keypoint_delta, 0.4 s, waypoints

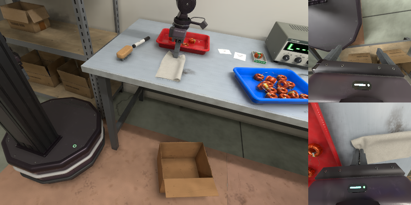R 127 358 697, -2 100 -8, -27 -8 -96, 2. L -709 577 777, 3 100 9, -87 -2 49, 110. Camera 1073, 5 69 72, 100 -7 0

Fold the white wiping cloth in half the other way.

R500501495500499504502501512 L500502500500500500500500500
